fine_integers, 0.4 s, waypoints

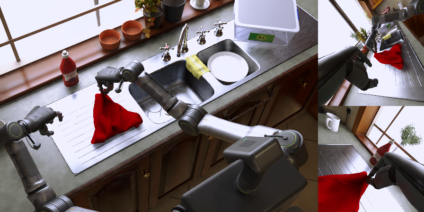R 865 72 258, 12 12 -99, 86 48 16, 0, tips 17 46 148, 20 62 150, 8 53 75, -12 51 66, -26 50 60. L 754 351 336, 14 -31 -94, -40 85 -34, 28, tips 18 -24 148, 18 -88 149, 7 -51 88, -12 -48 78, -25 -46 71. Camera -178 517 1675, 47 -35 -81, -56 -83 4
86535,7199,25840,15602,26650,2580,0,1725,4620,14841,1959,6200,14971,757,5332,7476,-1202,5150,6635,-2616,4954,6022,75352,35108,33603,-6510,29552,-5247,2829,1782,-2361,14816,1827,-8799,14905,703,-5139,8821,-1164,-4778,7840,-2504,-4636,7115

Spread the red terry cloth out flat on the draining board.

84563,7088,36653,12104,27727,5340,0,2338,8638,12865,2844,2178,12690,757,5334,7465,-1203,5105,6680,-2567,4953,6025,75425,35100,33538,-6514,29554,-5250,2817,1796,-2364,14821,1727,-8760,14897,703,-5178,8881,-1198,-4787,7876,-2472,-4639,7126
